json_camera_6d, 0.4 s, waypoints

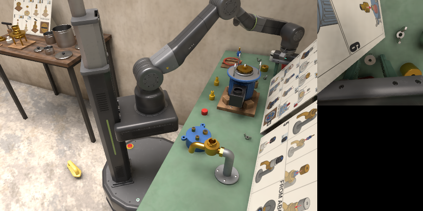R 628 -157 1252, 6 79 61, -84 -30 46, 44. Base. Camera 1459, -6 -79 -61
{"arm": {"position": [0.628, -0.157, 1.252], "rotation": [-0.545, 0.539, -0.643, -0.836, -0.295, 0.462], "gripper": 0.044}, "base": [0.000, 0.000, 0.000]}

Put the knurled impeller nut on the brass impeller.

{"arm": {"position": [0.628, -0.156, 1.254], "rotation": [-0.545, 0.539, -0.642, -0.836, -0.295, 0.462], "gripper": 0.013}, "base": [0.000, 0.000, 0.000]}
